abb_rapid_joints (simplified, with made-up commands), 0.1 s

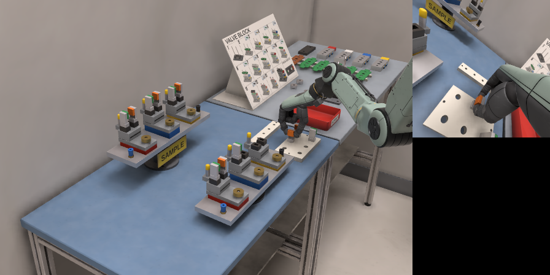R joints 59 19 77 26 -70 -47, 467 -451 916, 0 0 -100, 97 -26 0, 6, tips 20 39 148, 21 74 149, 8 53 86, -13 49 76. Torso joints 805. Base. Camera 228 1074 1763, 29 -82 -50, -94 -34 0
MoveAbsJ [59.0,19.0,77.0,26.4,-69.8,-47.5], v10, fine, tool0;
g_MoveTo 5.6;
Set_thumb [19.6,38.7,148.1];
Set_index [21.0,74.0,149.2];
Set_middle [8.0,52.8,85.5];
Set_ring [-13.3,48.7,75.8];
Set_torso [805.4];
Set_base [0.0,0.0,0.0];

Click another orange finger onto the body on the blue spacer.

MoveAbsJ [58.9,19.0,80.1,25.9,-72.5,-46.0], v150, fine, tool0;
g_MoveTo 0.0;
Set_thumb [21.5,56.3,143.4];
Set_index [24.0,58.2,144.6];
Set_middle [8.0,52.8,82.3];
Set_ring [-13.3,48.7,73.6];
Set_base [0.1,0.0,0.0];
